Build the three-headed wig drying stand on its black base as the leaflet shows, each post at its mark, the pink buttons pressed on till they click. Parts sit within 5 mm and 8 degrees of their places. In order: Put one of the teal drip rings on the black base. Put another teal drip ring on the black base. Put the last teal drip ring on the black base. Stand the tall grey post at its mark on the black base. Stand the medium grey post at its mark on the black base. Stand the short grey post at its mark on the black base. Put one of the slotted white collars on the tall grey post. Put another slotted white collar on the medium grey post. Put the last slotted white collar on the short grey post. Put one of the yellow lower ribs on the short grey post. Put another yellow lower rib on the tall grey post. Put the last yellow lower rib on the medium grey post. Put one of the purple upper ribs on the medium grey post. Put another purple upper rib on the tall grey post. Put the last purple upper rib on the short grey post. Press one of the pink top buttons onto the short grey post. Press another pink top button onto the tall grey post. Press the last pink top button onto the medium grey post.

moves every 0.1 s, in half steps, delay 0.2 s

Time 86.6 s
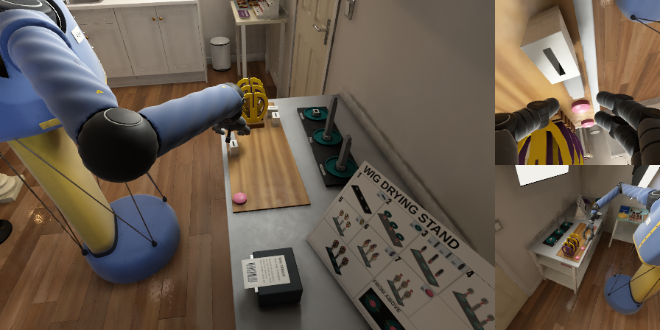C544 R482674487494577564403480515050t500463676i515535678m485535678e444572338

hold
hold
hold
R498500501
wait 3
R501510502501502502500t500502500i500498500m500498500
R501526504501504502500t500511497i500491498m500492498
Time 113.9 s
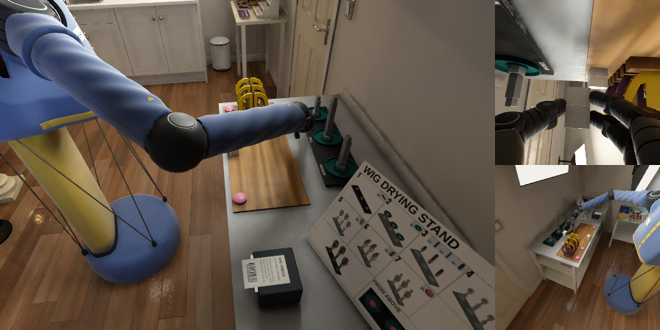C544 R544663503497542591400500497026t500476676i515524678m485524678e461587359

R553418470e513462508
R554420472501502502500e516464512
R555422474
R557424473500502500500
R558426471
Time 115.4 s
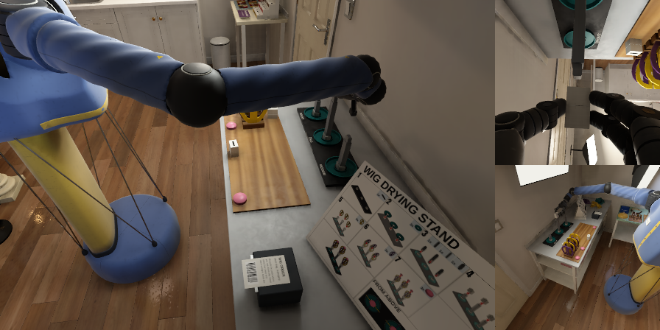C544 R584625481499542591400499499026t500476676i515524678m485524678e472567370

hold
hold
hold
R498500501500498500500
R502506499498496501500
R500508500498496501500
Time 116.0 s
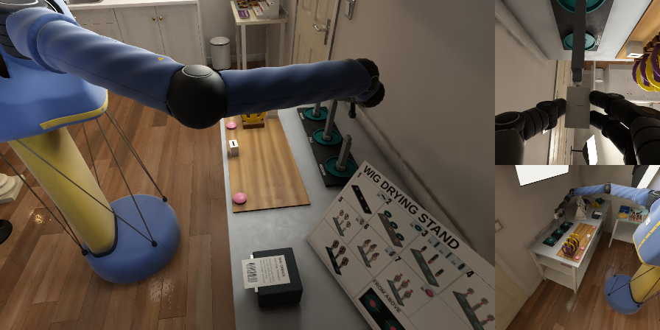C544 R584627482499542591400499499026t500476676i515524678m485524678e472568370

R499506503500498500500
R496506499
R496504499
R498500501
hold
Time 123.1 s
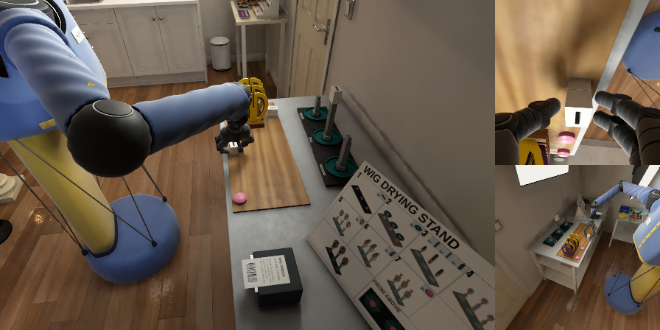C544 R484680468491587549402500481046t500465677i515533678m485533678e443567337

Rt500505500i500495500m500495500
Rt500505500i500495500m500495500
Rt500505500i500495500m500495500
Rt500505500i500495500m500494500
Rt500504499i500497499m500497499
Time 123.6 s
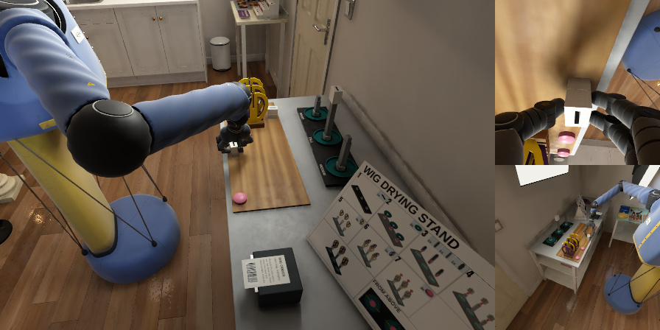C544 R484679468491587549402500481030t500473677i515526678m485526678e443567337

Rt500511496i500492497m500492497
Rt500518493i500486495m500486495
Rt500519492i500485495m500485495
Rt500520493i500484495m500484495
Rt500519493
R497490503
R496486501
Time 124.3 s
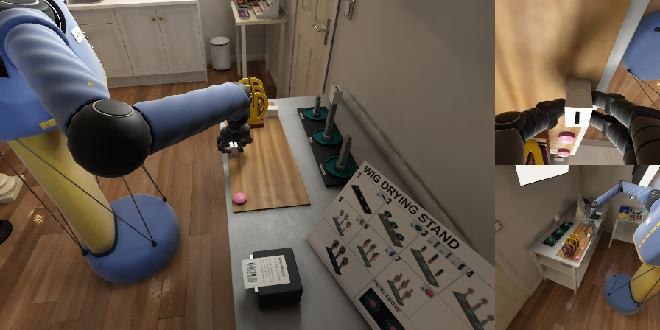C544 R484680468491587549402500481026t500476676i515524678m485524678e443567337

R498484501
R498486501
hold
hold
hold
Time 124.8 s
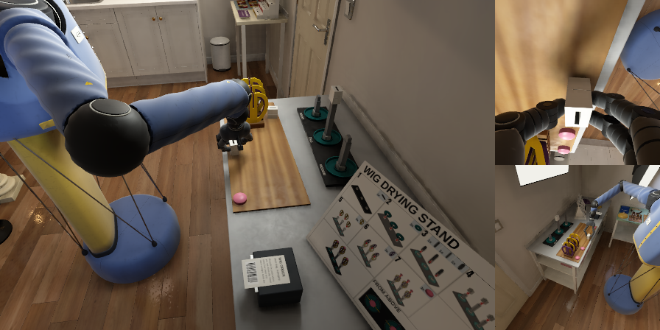C544 R484677469491587549402501481026t500476676i515524678m485524678e442567336

hold
R510488497
R523478493
R541470489e505486503
R552468485e508484506
R567462480498502501500
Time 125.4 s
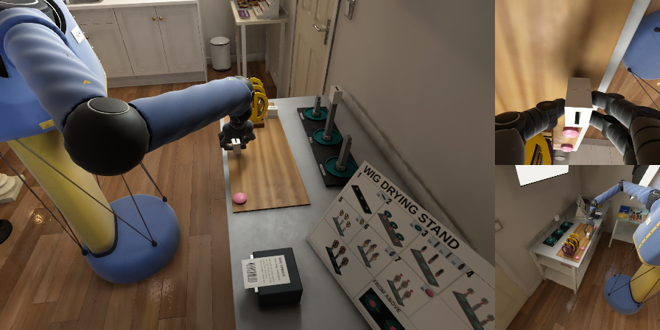C544 R487675468491587549402501481026t500476676i515524678m485524678e442566336

R577458479498504501500
R585456477500504500500
R586454474500504500500
R586452474500504500500
R587454476497506499500e524484522
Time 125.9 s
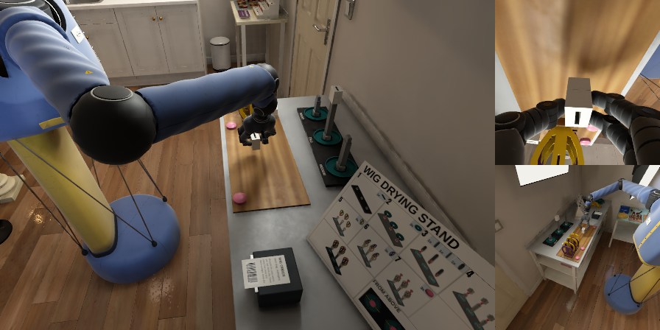C544 R506666462491587549401500483026t500476676i515524678m485524678e445562338

R587456478497506499500e529482526
R587456478e533486531
R589458475500504500500e535486531
R589458475499506498500
R588456474497506499500
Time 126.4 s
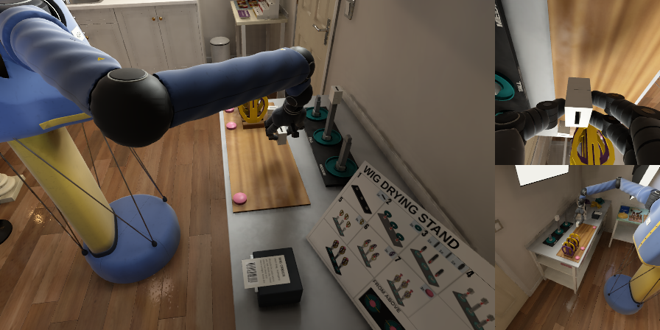C544 R533653454493587550401499487026t500476676i515524678m485524678e452558344

R589454475
R589456475500504500500
R586458474499506498500
R586460472497506499500
R586460474497506499500
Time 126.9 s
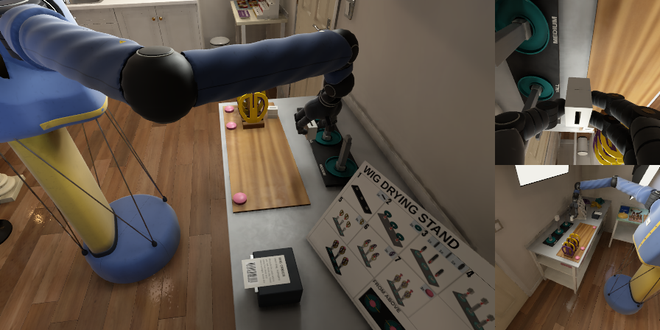C544 R557643447494586551400499491026t500476676i515524678m485524678e461554354

R584462479e552476576
R576470482e552468582
R564478483497502499500e546460584
R551484483e539470574
R532494490e527486550
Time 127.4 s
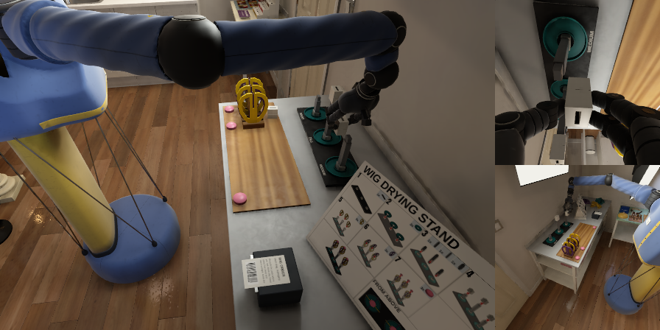C544 R580634440496586550400498494026t500476676i515524678m485524678e473547371

R513506496e516496530
R502514499
R499512503
hold
hold
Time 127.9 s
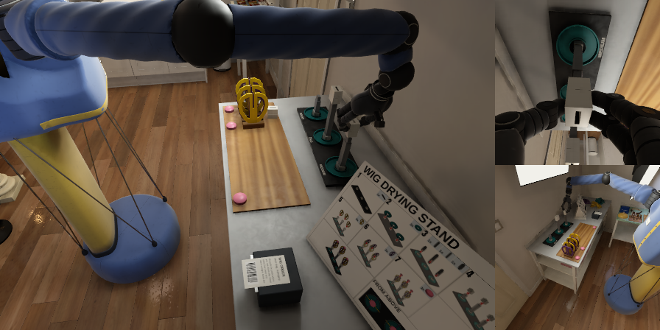C544 R586635438496587550400499495026t500476676i515524678m485524678e478542380

hold
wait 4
R494496502
hold
hold
hold
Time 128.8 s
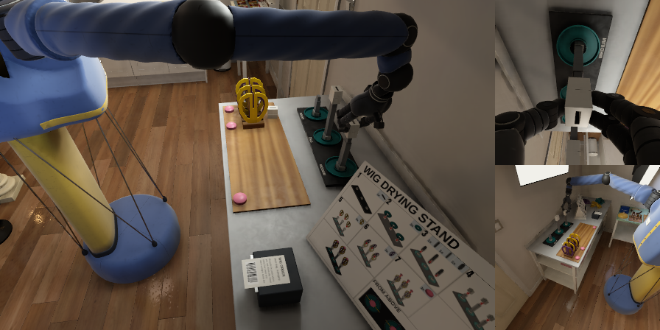C544 R587636438497587550400499495026t500476676i515524678m485524678e478543380

R499502503500502500500
R499508503502502499500
R499510503
R498506501
R497504503
R496504501
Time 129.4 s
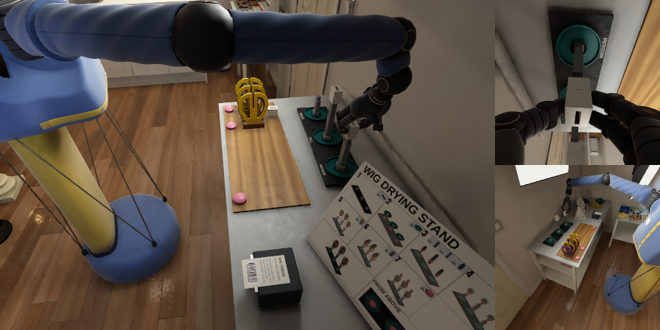C544 R587638438497586550400499496026t500476676i515524678m485524678e478544380

R496502501
hold
hold
hold
R496504501
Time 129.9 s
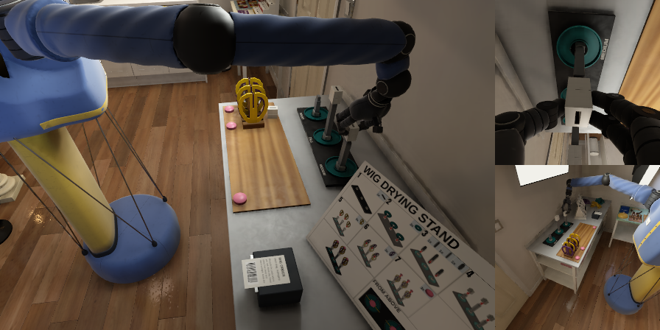C544 R587640438497586550400499496026t500476676i515524678m485524678e478545380

R496512501
R496514501499500503500
R496510501
R497506503
R496506501
hold
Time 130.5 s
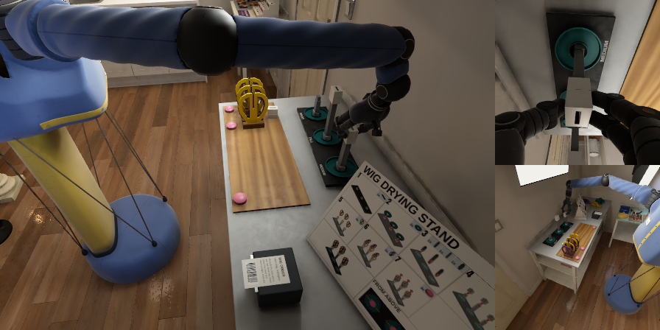C544 R587643438496587550400498496026t500476676i515524678m485524678e479546382

hold
hold
Rt500514495i500488496m500487496
R494498502t500505499i500496499m500496499
Rt500499500i500501500m500501500
Rt500498500i500502500m500502500
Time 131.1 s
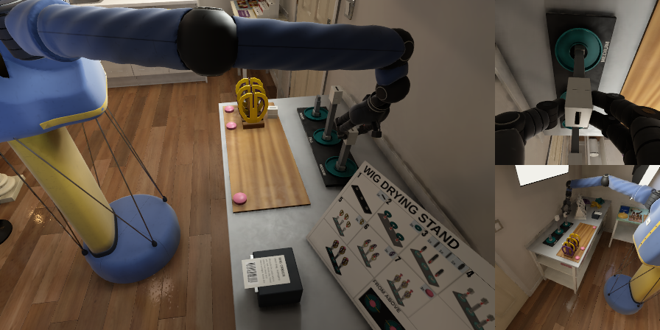C544 R587644438496586550400498496026t500476676i515524678m485524678e479547382

Rt500497500i500503500m500503500
R497496503t500496500i500504500m500504500
R496484501t500492500i500507500m500507500
R494470502
R492452502
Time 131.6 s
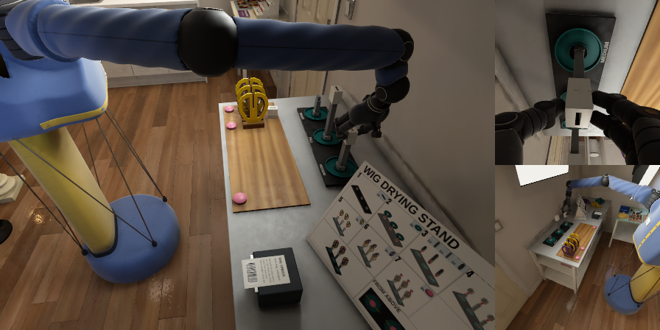C544 R587644438496587550400498496033t500472677i515527678m485527678e479547382

R492438509501498497500
R481432525501492491500
R466434545501486485500
R459448555500480479500
R459462562499474477500
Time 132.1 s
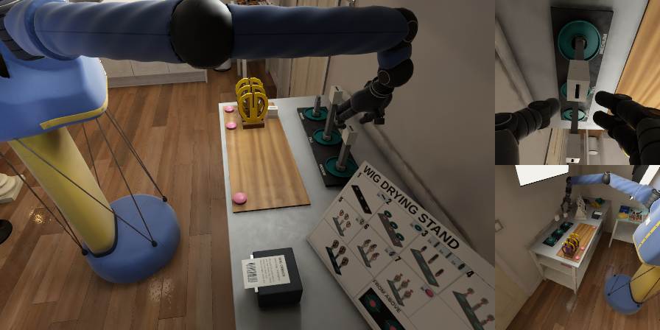C544 R586632441498586550400501494046t500465677i515534678m485534678e477541378

R459476568500472479500
R458484570498470480500e494488494
R454492574494468483500
R452496579494468487500
R453502582493468490500
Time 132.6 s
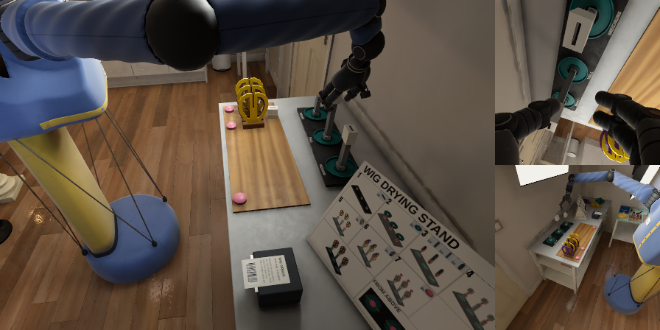C544 R576623457503587549406520471046t500465677i515534678m485534678e471537369

R453506582489466493500
R453510582489466497500
R452512585490466501500e535478575
R453516582489466504500e537476587
R454516580487466504500e537480595
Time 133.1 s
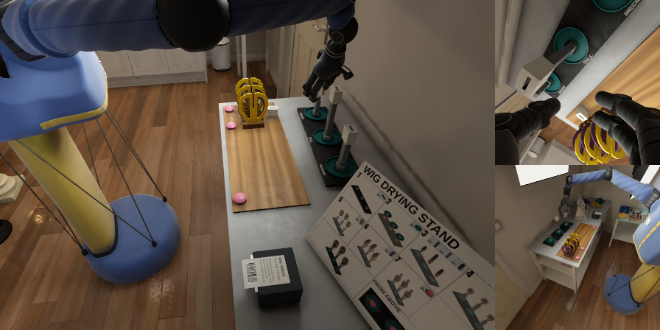C544 R564625478497591541422524442046t500465677i515534678m485534678e476533379

R454520580487466506500
R456520579490466508500
R455522576490466508500
R457524575490466508500
R456526577490466508500
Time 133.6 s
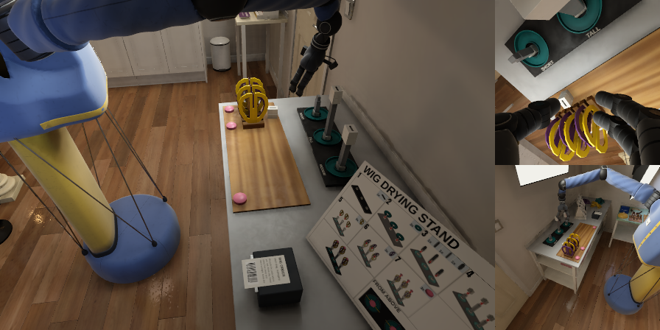C544 R552631500481594529443514419046t500465677i515534678m485534678e485527403

R455530575492466507500
R456532577494464506500
R459536574493466504500
R459540574494468502500
R459548568496472499500
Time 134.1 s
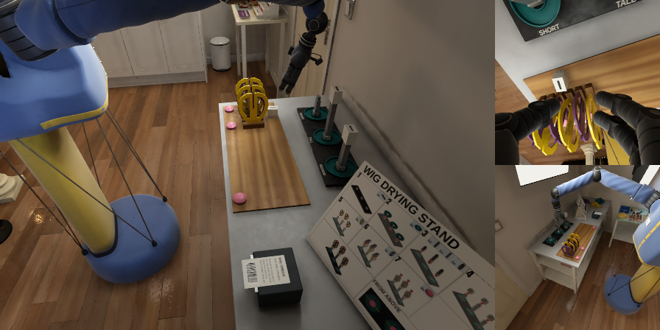C544 R542638517470594515469505405046t500465677i515534678m485534678e491526433

R466550557497480499500
R474548542497488499500
R483540525500494500500
R489534512500498500500
R497524503
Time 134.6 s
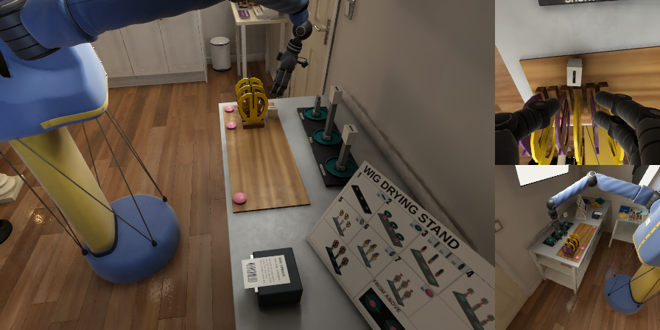C544 R532652535466594502494500400046t500465677i515534678m485534678e492531454

R498514501
R498504501
R496500501
hold
hold
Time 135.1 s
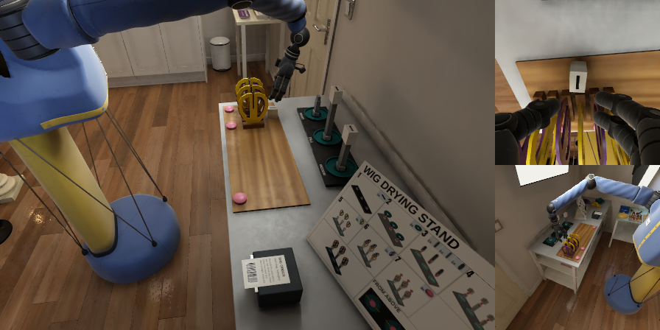C544 R531659537466594501495500400046t500465677i515534678m485534678e492535457

hold
hold
R498498501
R500498500
hold
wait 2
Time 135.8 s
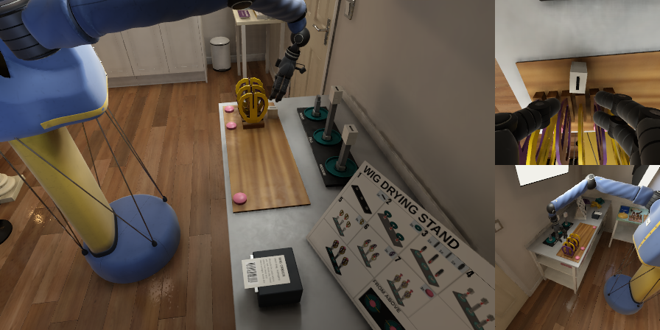C544 R531659537466594502495500400046t500465677i515534678m485534678e492536457

R496512501
R497528503
R497538503
R499538504
R497540503
R494542500
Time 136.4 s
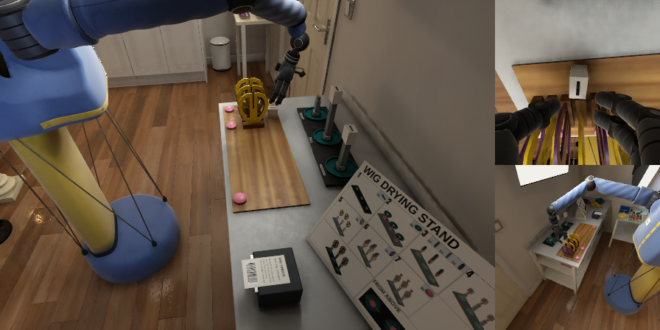C544 R531664537465594502495500400046t500465677i515534678m485534678e493539458

R496540499
R498536501
R498530501
R498520501
R498508501
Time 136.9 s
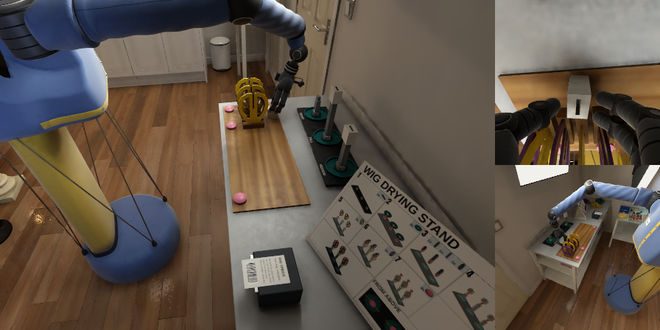C544 R531676537465594501495500400046t500465677i515534678m485534678e493547460

hold
hold
Rt500504500i500495500m500495500
Rt500505500m500494500
Rt500505500i500495500m500494500
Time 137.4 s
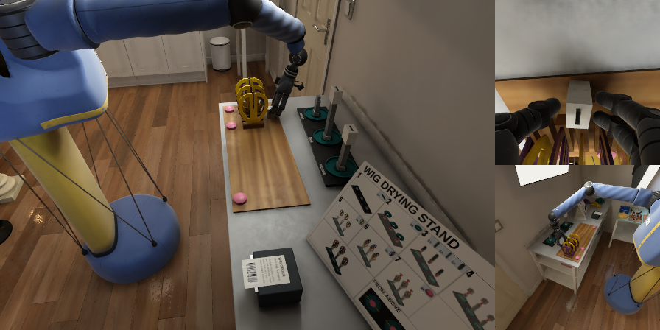C544 R531679537466594502495500400046t500465677i515534678m485534678e493549460

Rt500505500i500495500m500494500
Rt500505500i500495500m500494500
Rt500505500i500495500m500494500
Rt500505500i500495500m500494500
Rt500503499i500497499m500496499
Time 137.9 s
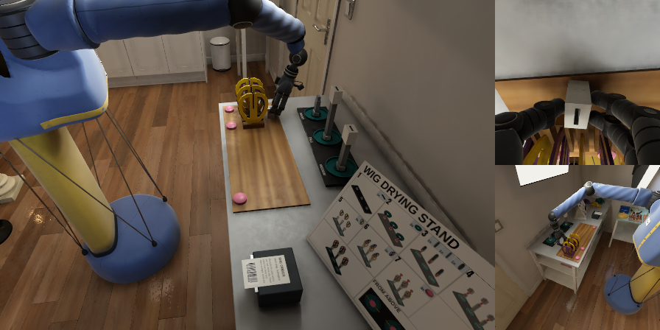C544 R531679537466594502495500400031t500472676i515526678m485525679e493549460

Rt500510496i500492497m500491496
Rt500518493i500487495m500486494
Rt500520492i500486495m500485494
Ri500486495m500485495
hold
R498494501t500519493
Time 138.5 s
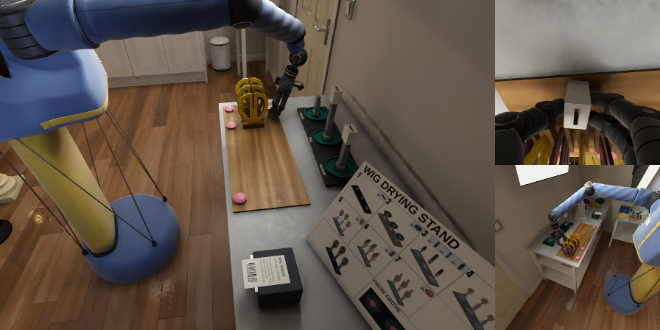C544 R531679537466594502495500400027t500474676i515524678m485523678e493549460

R498490501
R497486499
R496484499e500490506
hold
hold
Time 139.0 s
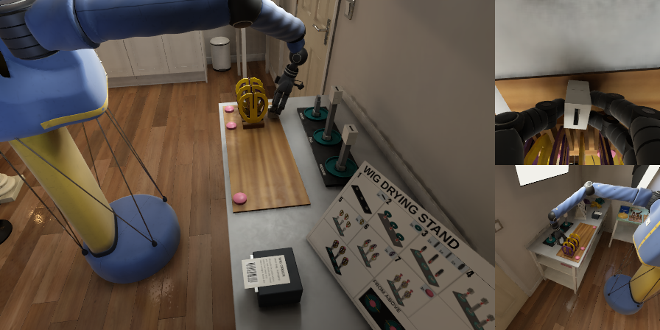C544 R532678537466594502495500400026t500474676i515524678m485523678e493548460

hold
R498496501
R500492500
R504480501500502500500
R511468501500506500500
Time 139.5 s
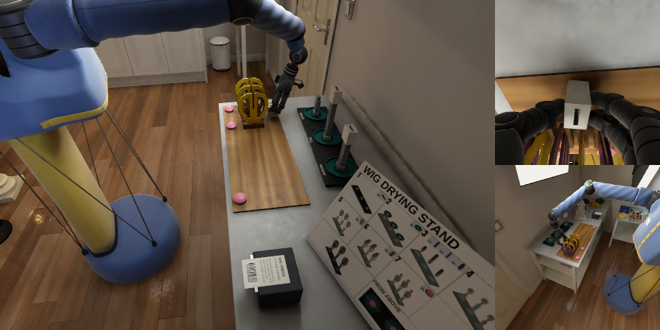C544 R531677537466594502495500400026t500474676i515524678m485523678e493546460

R519462500500516500500
R525464498500524500500
R530466495500530500500
R532468496500534500500
R534468495498538501500
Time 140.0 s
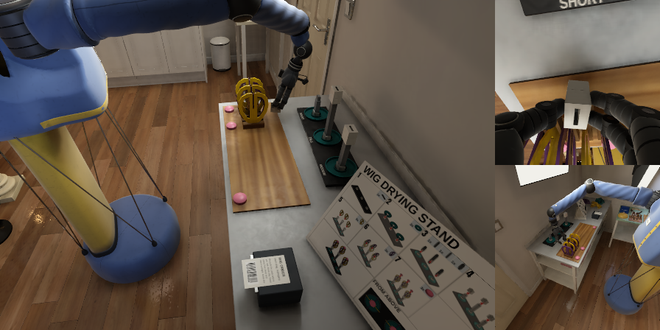C544 R536670537466594505484500401026t500474676i515524678m485523678e493544457

R535470497498538501500
R537470497499538498500
R536470495499538498500
R534470495500538500500
R535472497500538500500
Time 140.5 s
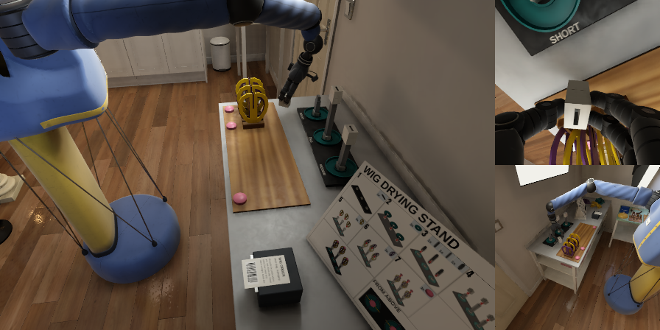C544 R546662536470594515452499412026t500475676i515524678m485523678e494545450

R535472497500538500500
R535470499500538500500
R535472497500538500500
R535474497499538498500
R535476499499538498500
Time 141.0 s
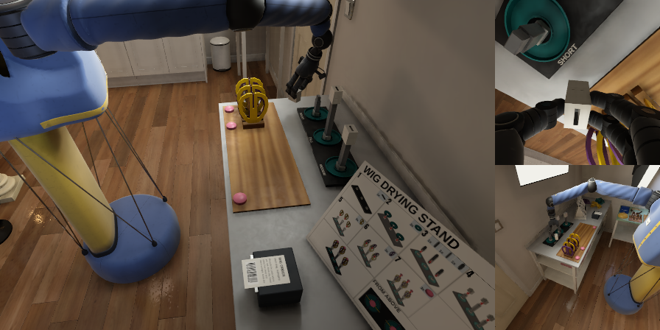C544 R557655535476594525424498435026t500475676i515524678m485523678e494546443

R535476499500538500500
R537478497500538500500
R539478496499538498500
R539480496499536498500
R537480498500534500500
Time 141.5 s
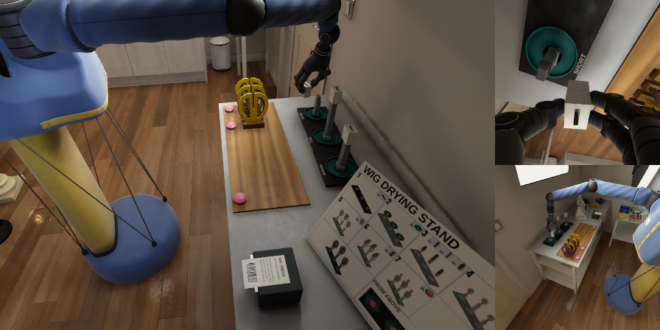C544 R568649534486594531406498465026t500475676i515524678m485523678e494548439

R540480500500528500500
R540482502499522498500
R532494500499514498500
R519506500
R504514501
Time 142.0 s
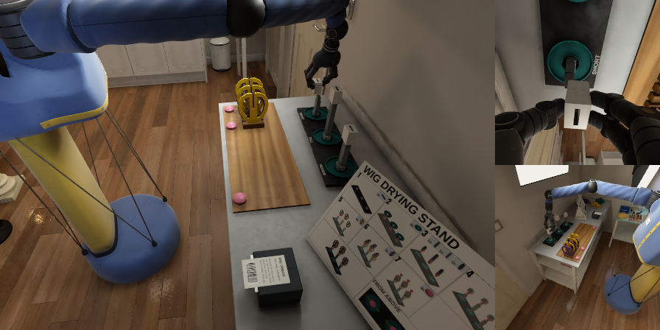C544 R580645533495594533400498493026t500475676i515524678m485523678e494548441

R496512501
R496506499
hold
hold
hold
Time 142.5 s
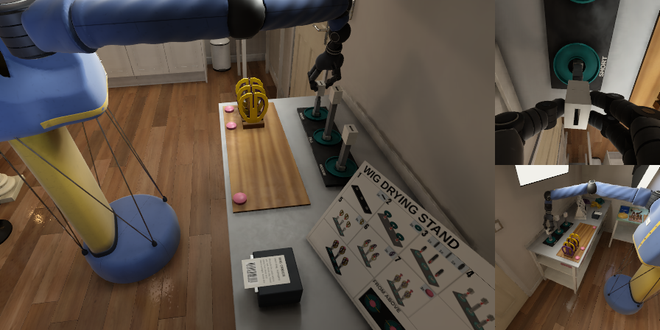C544 R582648533497594533400498495026t500475676i515524678m485523678e494550443

hold
R496504499
R496508499
R497508499
R498506501
R496506501
R494504502
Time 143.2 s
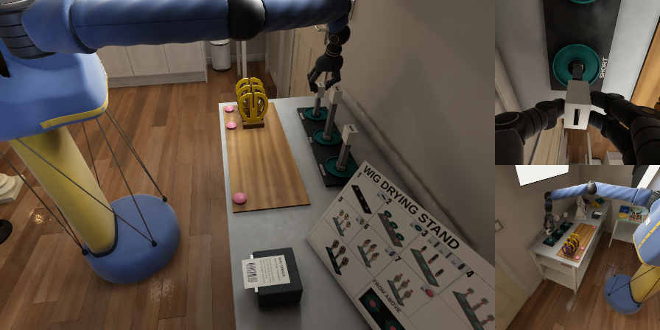C544 R582650533497594533400498495026t500475676i515524678m485523678e494551443

R496500501500500500500
R496498501
hold
hold
R496504499
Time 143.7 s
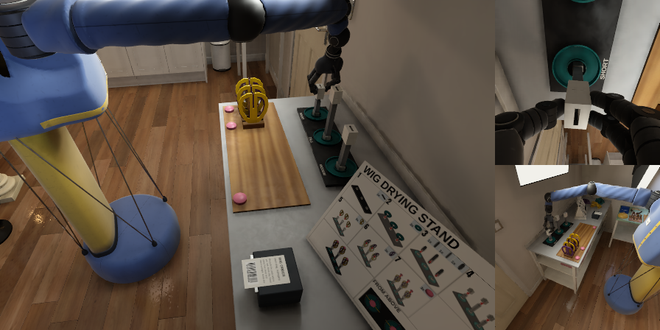C544 R582652533496594533400498495026t500475676i515524678m485523678e494552443

R496512499500498500500
R496514499502498499500
R496512501
R496510499
R496506501499500498500
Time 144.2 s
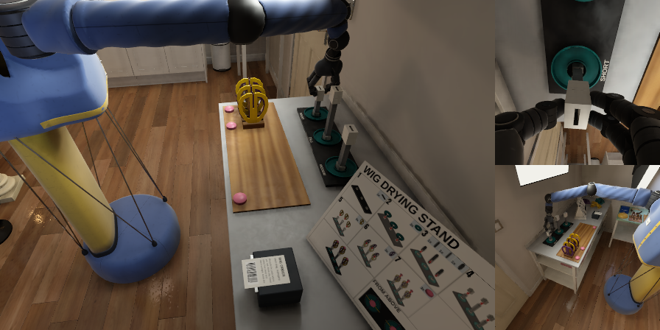C544 R582654533496594534400498494026t500475676i515524678m485523678e494554443

R496504499
hold
hold
R496508501
R496510499
R496510499
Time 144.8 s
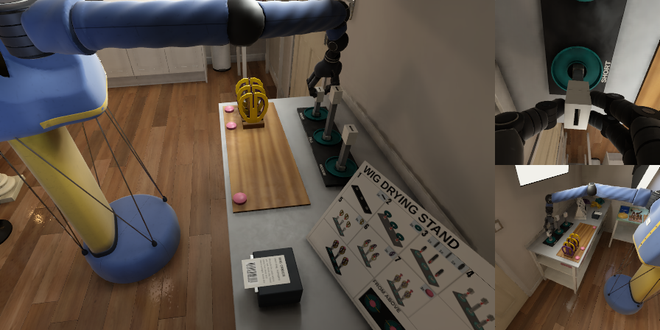C544 R582656533497594534400499494026t500475676i515524678m485523678e494555442

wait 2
R496504499t500514496i500489497m500488497
R496500499t500505499i500496499m500496499
Rt500499500i500501500m500501500
R496500501t500498500i500502500m500502500
Rt500497500i500503500m500503500
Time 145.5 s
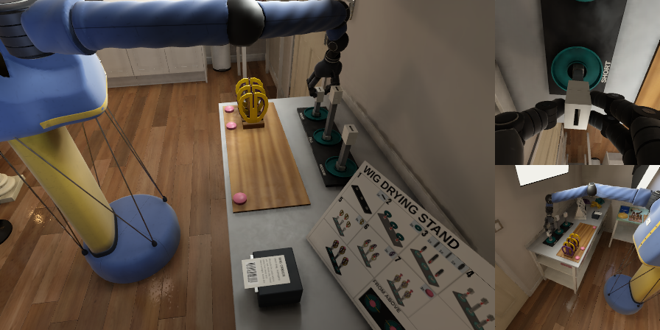C544 R582656533497594534400499494027t500474676i515524678m485523678e494555442

R494494502t500496500i500504500m500504500
R494482500t500493500i500507500m500508500
R496468499t500495500
R496452499
R489442499t500499500
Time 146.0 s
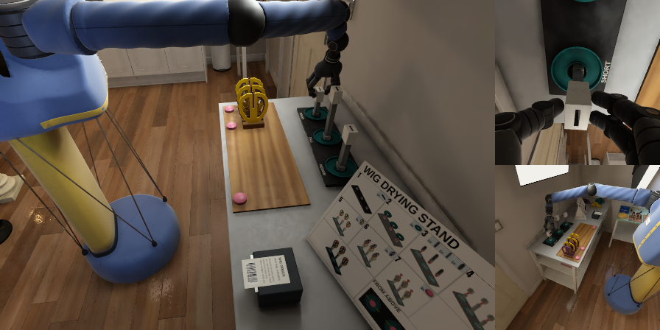C544 R582655533497594534400499494038t500469676i515529678m485529678e494554442

R463440503497498499500
R434446509491498497500e496466470
R409458513481500494500e495462472
R400464516476502491500e494442494
R397472519473508488500e492432509
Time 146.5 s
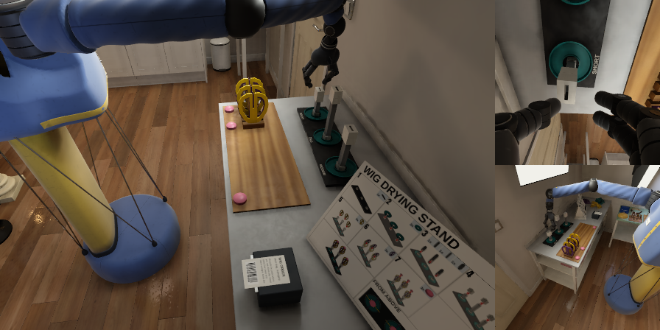C544 R575642533498595531400500494045t500466676i515533678m485533678e494546435

R394478517472514484500e489422518
R392480516475520481500e486414528
R389482513480526477500e484418537
R389484515488534475500e483426539
R387486515493538473500e484436549
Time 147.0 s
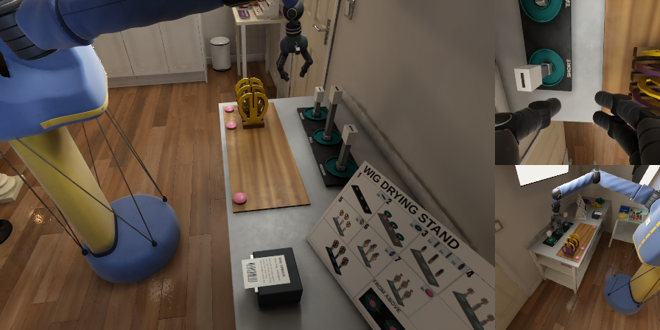C544 R549635537514599509401514503045t500466676i515533678m485533678e491526434

R390488517501542470500e489456550
R397490519509544470500e490470554
R404494516516544472500e482456562
R410496514523542474500e479452566
R416496513528542476500e475448571
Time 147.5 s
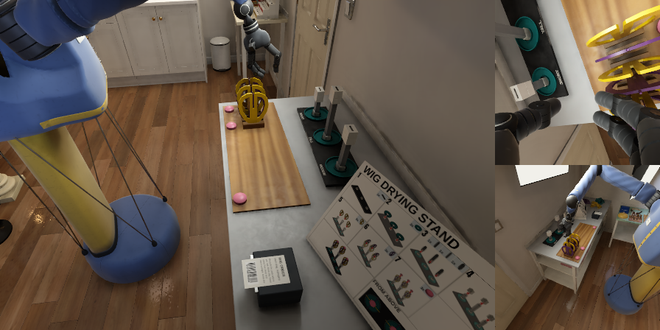C544 R521632540541591497416539536045t500466676i515533678m485533678e487510445

R420500511531542479500e474456576
R424502512536540480500e469454579
R428504511539538483500e473470572
R432504510540536487500e471470572
R434508509541536491500e466474578
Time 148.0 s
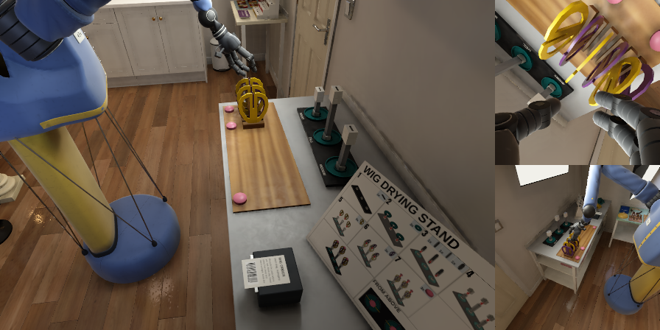C544 R500632543560580500447539575045t500466676i515533678m485533678e479496465

R435514513544536492500e475492578
R440522515542532495500e473500580
R459536515535526497500e472504583
R478544518525518498500e487524565
R498542513513510500500e511536526
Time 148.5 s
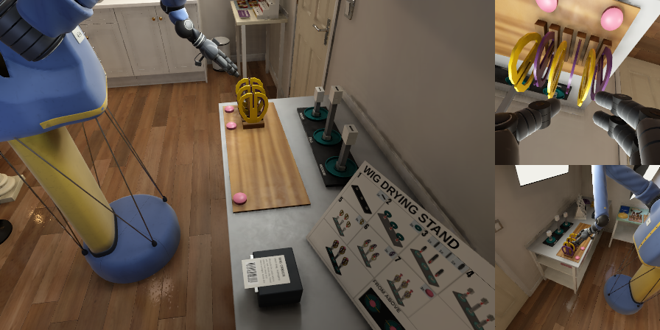C544 R483635547569572510478508597045t500466676i515533678m485533678e470490488

R513530506504504501500e518532498
R516518503e517522488
R509512503e515516489
R504504505e510510492
Re508506491
